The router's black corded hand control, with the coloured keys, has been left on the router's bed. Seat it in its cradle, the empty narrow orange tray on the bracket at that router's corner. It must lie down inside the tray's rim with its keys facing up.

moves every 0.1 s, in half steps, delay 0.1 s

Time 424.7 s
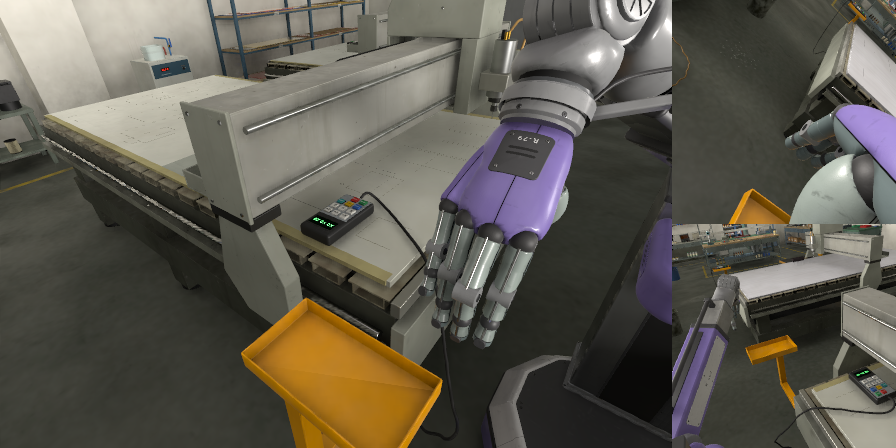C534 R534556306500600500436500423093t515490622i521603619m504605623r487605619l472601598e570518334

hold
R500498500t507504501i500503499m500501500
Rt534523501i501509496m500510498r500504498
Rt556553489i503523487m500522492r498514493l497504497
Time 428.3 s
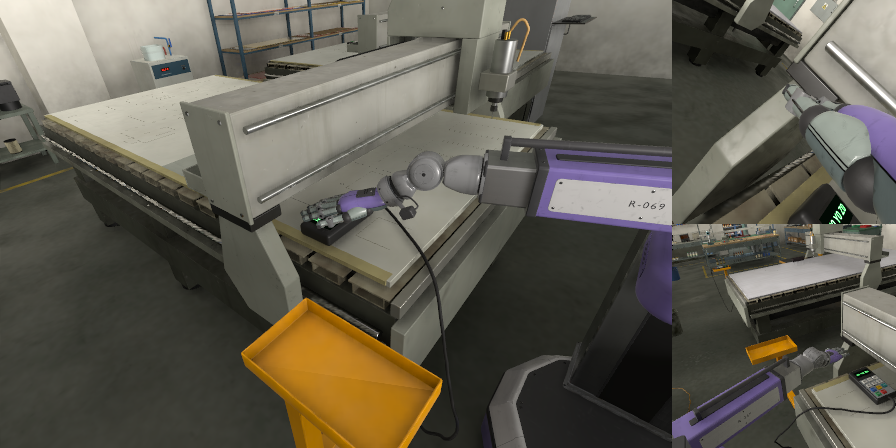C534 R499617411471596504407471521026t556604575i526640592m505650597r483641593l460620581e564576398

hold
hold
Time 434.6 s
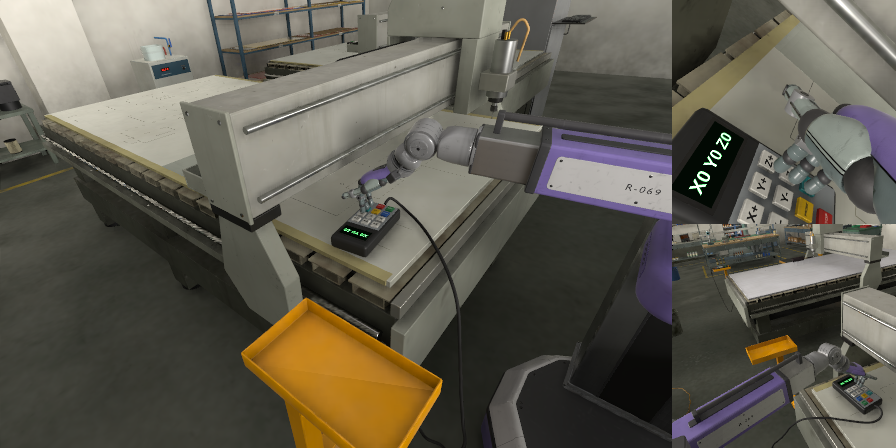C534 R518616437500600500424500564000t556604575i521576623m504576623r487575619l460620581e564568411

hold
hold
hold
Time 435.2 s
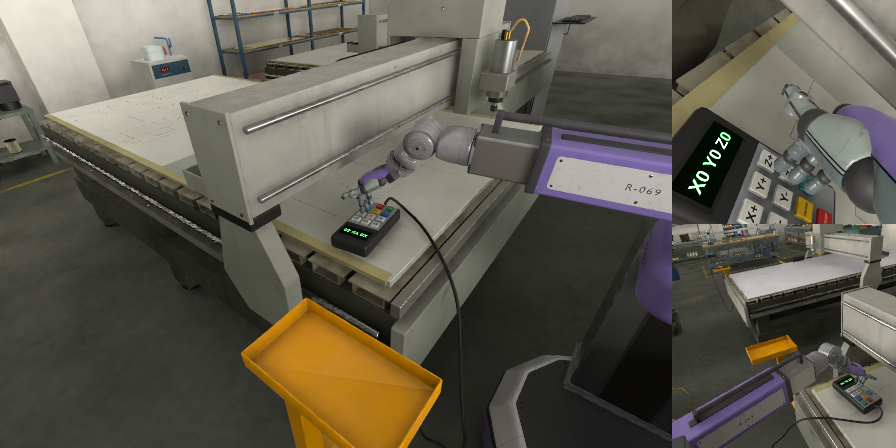C534 R518616438500600500424500565000t558602575i521578623m504577623r487575619l460620581e564568411

Rt508414537i500545480m500543488r500534494l504502498
Rt465399530i500531483m500539485r500547482l506503497
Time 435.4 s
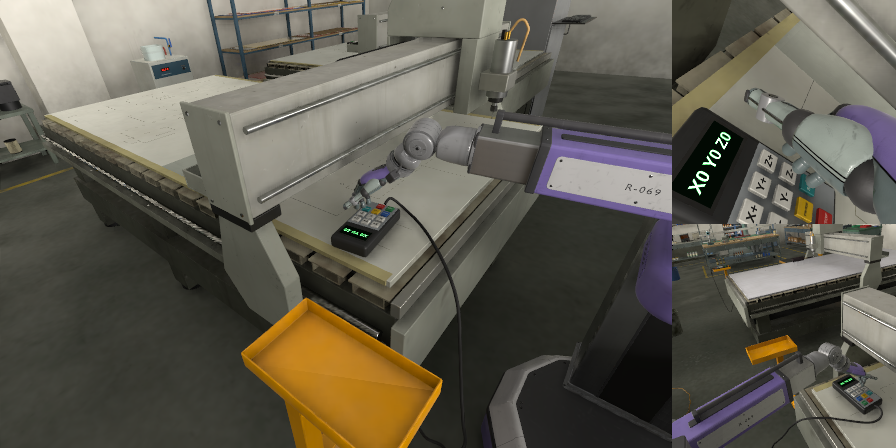C534 R518616438500600500424500565038t583554600i521612613m504603619r487595618l462621580e564568411

Rt433411507i500516488m500529484r501534484l506503496
Rt444444492i500508493r501519489
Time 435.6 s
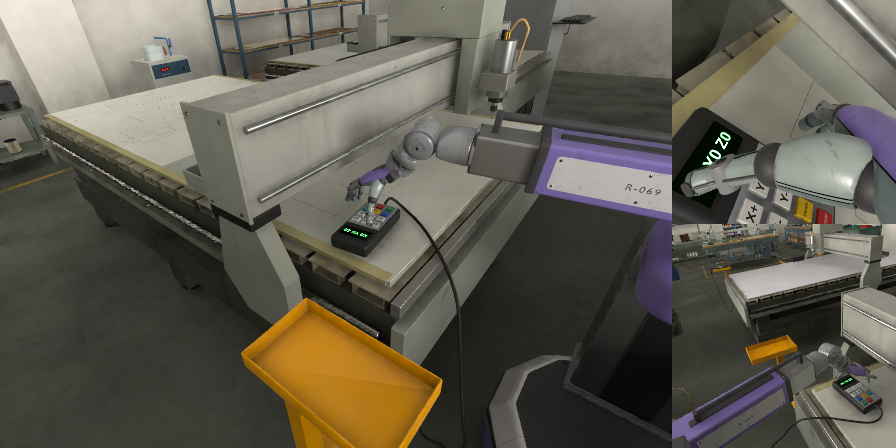C534 R518616438500600500424500565093t560503617i521624604m504622611r487618609l465623578e564568411

Rt469473487r500509493
Rt492490493r500505496
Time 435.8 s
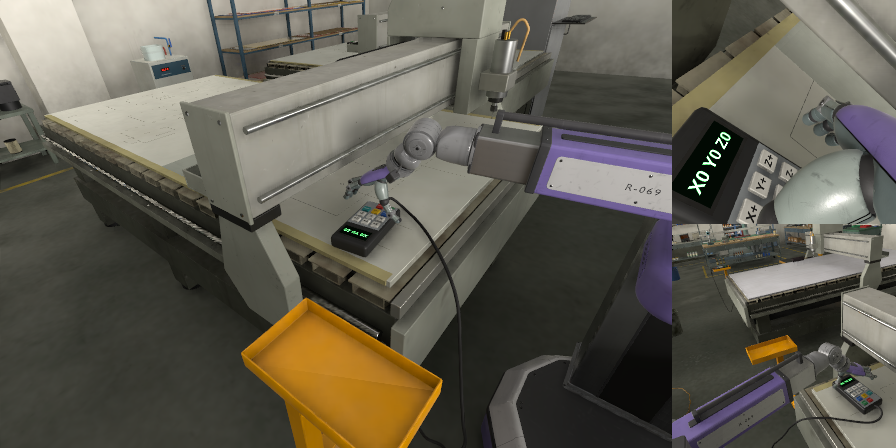C534 R518616438500600500424500565093t520468610i521629601m503631604r488628603l468624577e564568411

Rt497498496i500499500m501499500r500501500l501500500
R493510513500492500500t499503500i500495504m501495504r500495505l501497504
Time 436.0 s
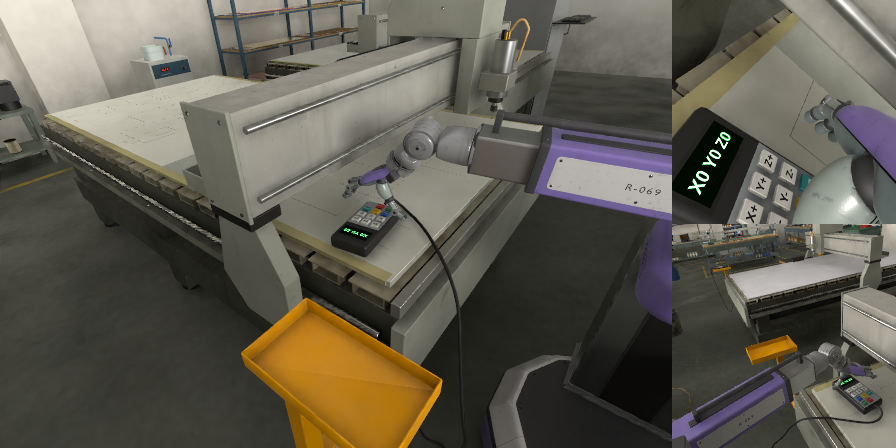C534 R518616438500600500424500565093t516463606i521630599m504632603r488632600l468624576e564568411

R483530533500478500500t499508504i500492507m500492507r500491508l502495507
R482540536500478500500t500508508i500490509m500490509r500490509l503493509
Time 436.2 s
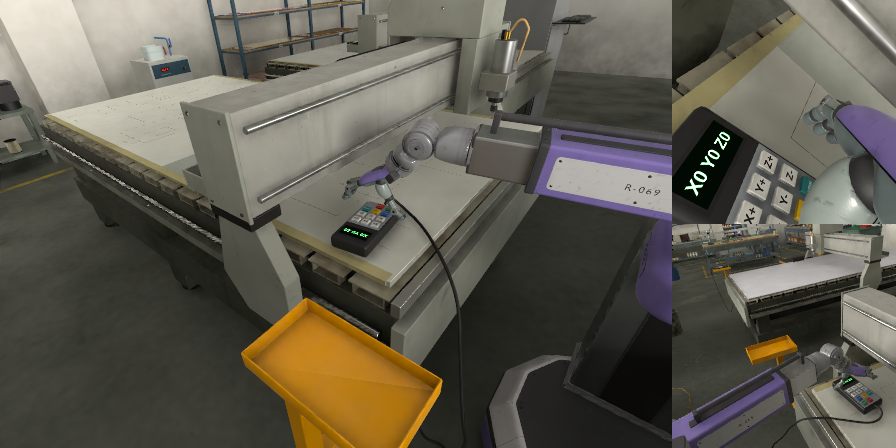C534 R517618439500600500421500561093t515465606i521627602m504629606r488629603l469622579e564568412

R490538521501488502500t500507507i500493506m500495504r500494505l502493508
R497538504t500503504m500495504r500495503l501497503
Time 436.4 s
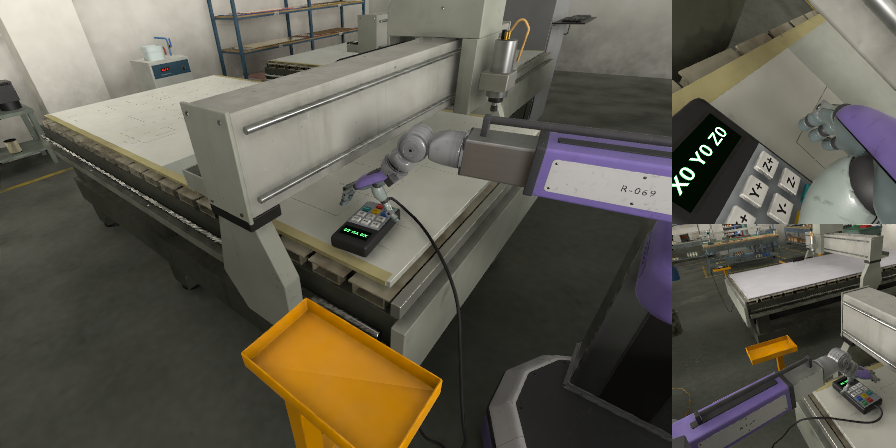C534 R515623443500600499417501555093t515471612i521621608m504623611r488622609l470618584e562572418

R500536500t500504502i500497502m500497503l501497503
R502526499500500500500t500509504i500497502m500498501
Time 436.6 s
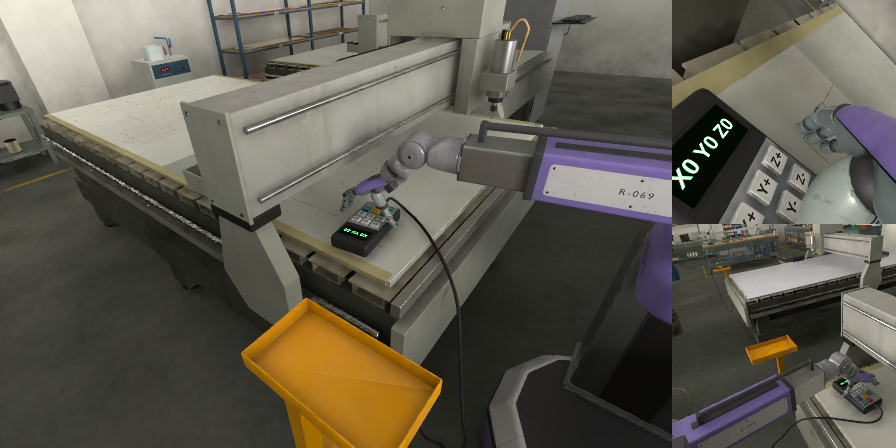C534 R515627443500600500416500555093t515473614i521619609m504621613r488620610l471616587e562575419

R502510499t500499500i500500501m500499501l500501499
Rt500501500l500499501
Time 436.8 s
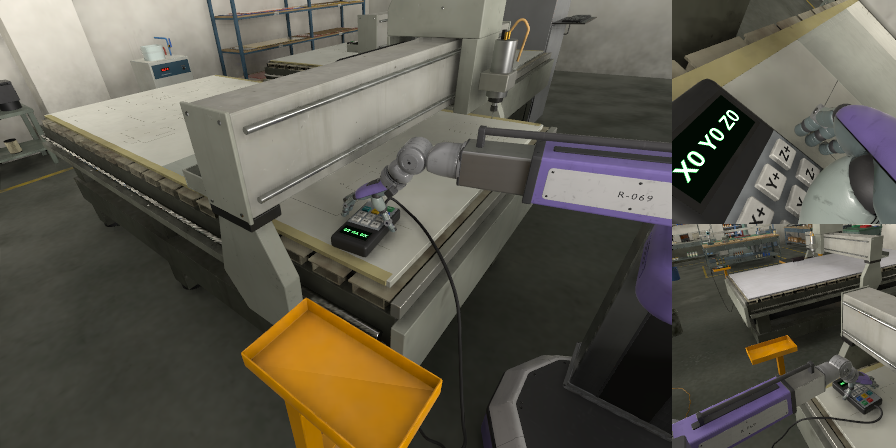C534 R515629443500600500416500555093t515478616i521617610m504619614r488619611l471614588e562578419

Rt500508504i500495502m500495502
Rt501524508i500487505m500492503
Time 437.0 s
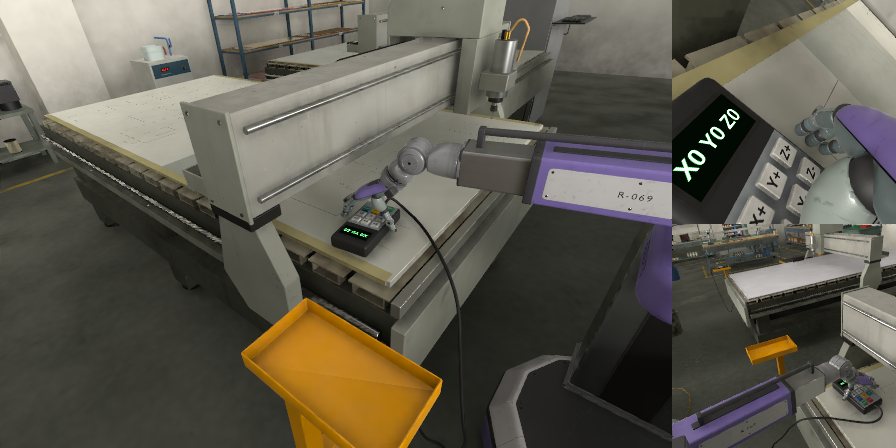C534 R515629443500600500416500555093t516477616i521618610m504619614r488619611l471615588e562578419

Rt500498498i500497502m500499501l500501500
Ri500498502m500498502r500497503l500498502
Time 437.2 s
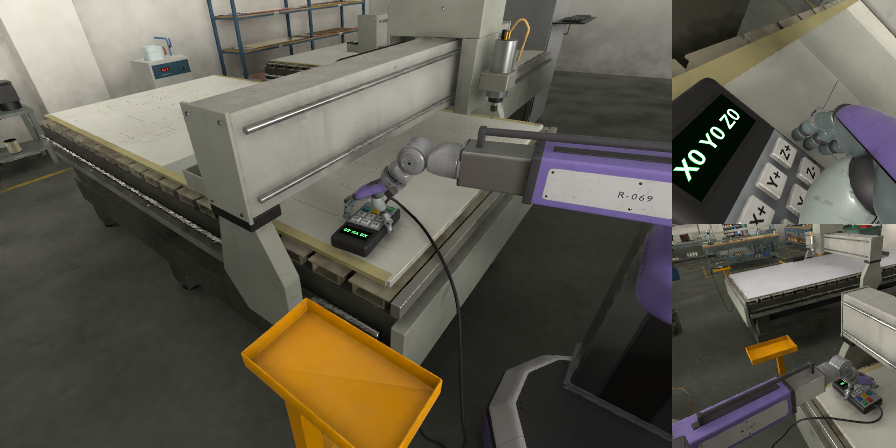C534 R515629443500600500416500555093t516488621i521609614m504614616r488619611l471614589e562578419

Rt499487494i500506497m500496504r500493505l500494505
Rm500491506r500490507l500491507
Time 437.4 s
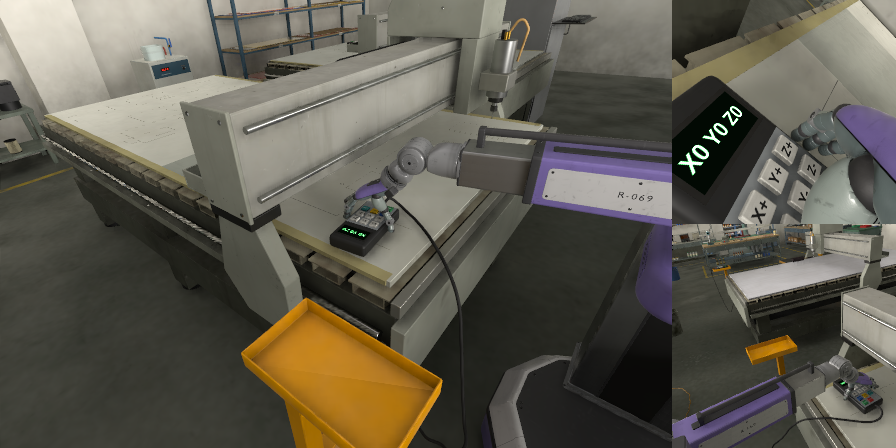C534 R515629443500600500416500555093t515480617i521611614m504614617r488617612l471613590e562578419

Rm500490505r500489506l500490507
Ri500502499m500489503r500489504l501491506
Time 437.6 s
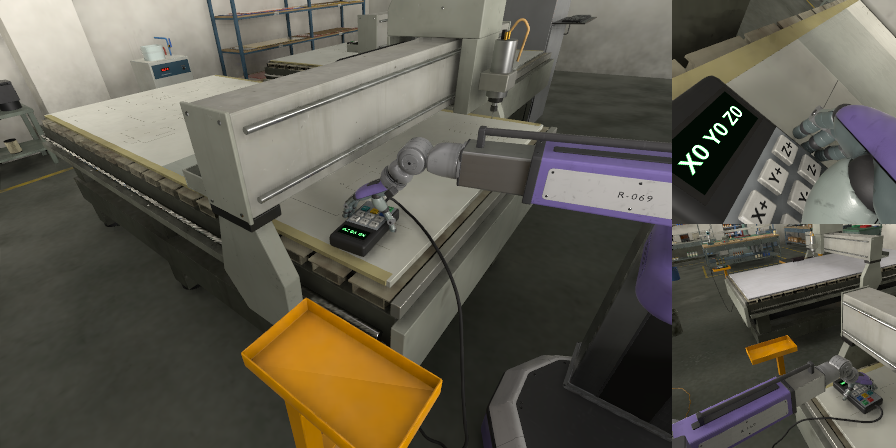C534 R515629443500600500416500555093t515477615i521615611m504608621r488611617l471607595e562578419

Rt500508503i500498501m500499500r500497501l501499501
Rt501524507i500491504m500496500r500498501
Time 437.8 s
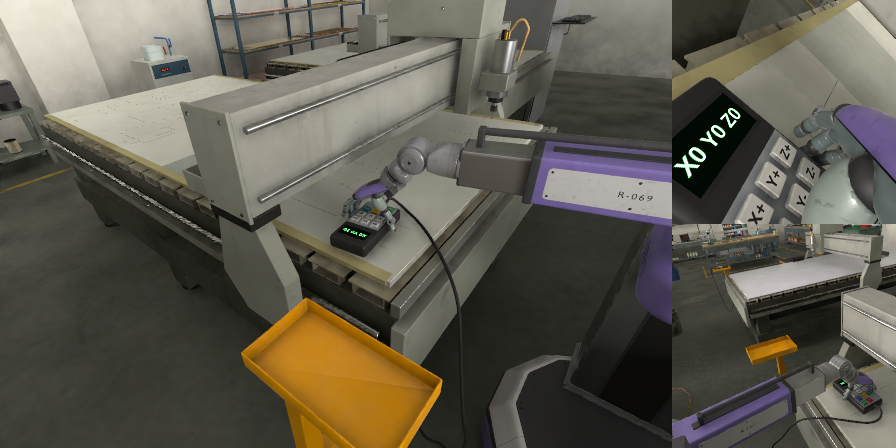C534 R515629444500600500416500555093t515477616i521616611m504604623r488605619l472601598e562578419

Rt502539508i499483506m500493501r500503499
Rt502539503i499481506m500487502r500494502l500498501
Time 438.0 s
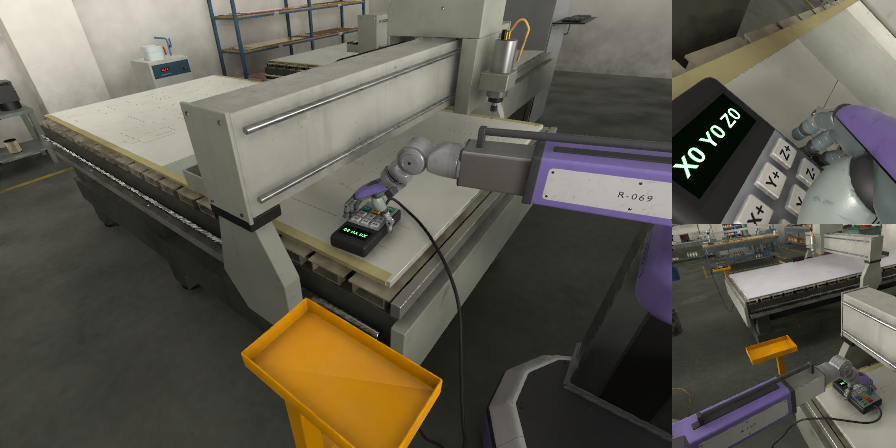C534 R515629443500600500416500555093t515489620i521610614m504604622r488606619l472604597e562578419

Rt501536501i500485505m500484502l500496502
Rt501536500i500485504m500482502
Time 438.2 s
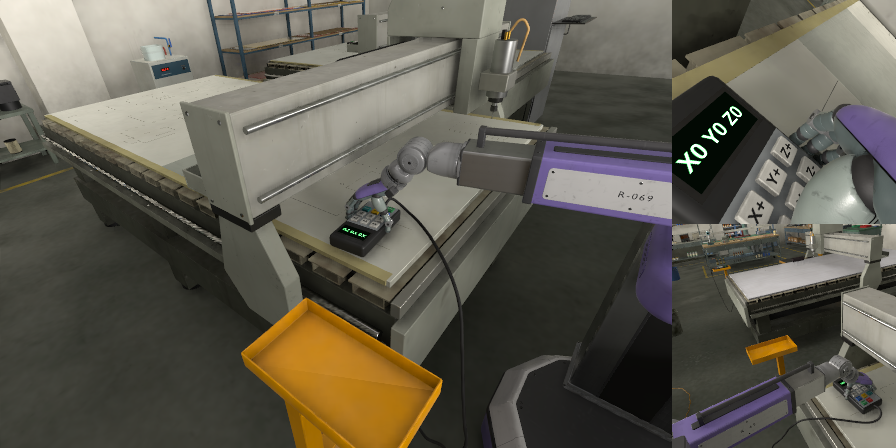C534 R516629443500600499416500554093t516491621i521606615m504605622r488607618l472602598e562578419

Rt500538500i500484504m500482501l500498502
Rr500490503
Ri500485504
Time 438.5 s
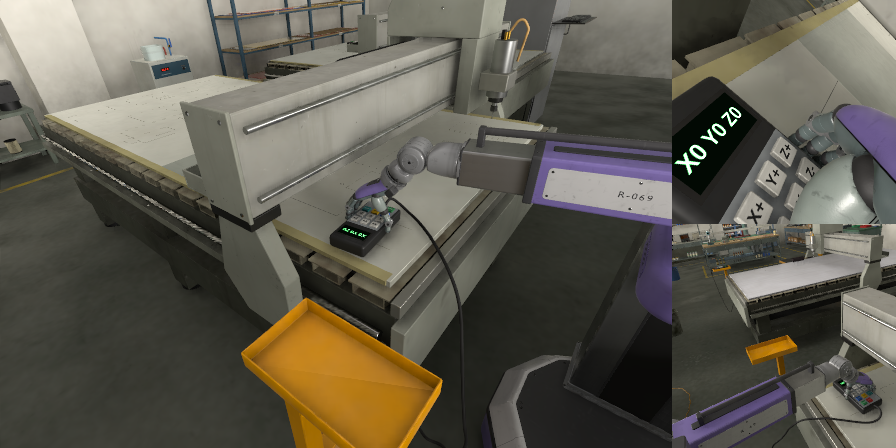C534 R515629443500600500416500554093t516491621i521605616m504604623r487606619l472600599e562578419

hold
hold
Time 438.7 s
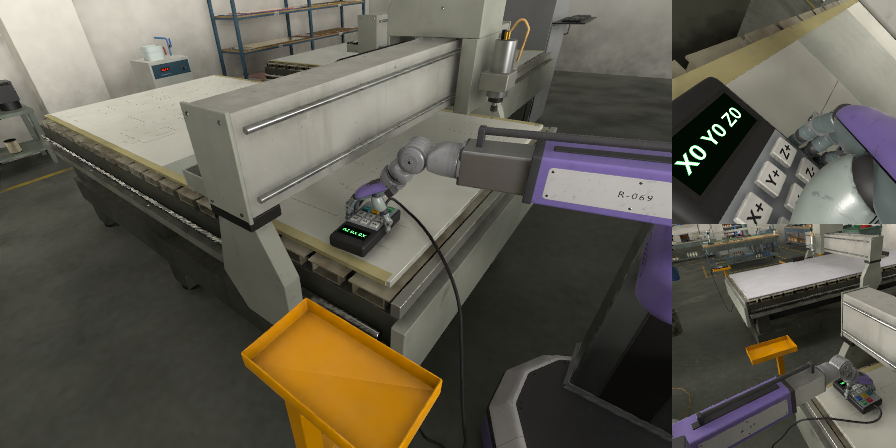C534 R515629443500600499416500554093t516491622i521605617m504604622r487605619l472599600e562578419

hold
hold
Rt499538499r501490503
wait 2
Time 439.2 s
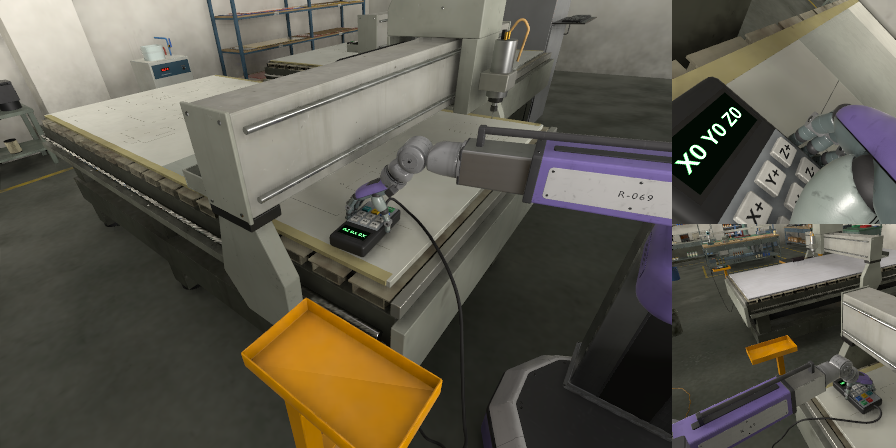C534 R516629443500600499416501554093t516491622i521606617m504604622r487606619l472599600e562578419

R499496498
R499490498t498538499m501481502r501492502
R501478497
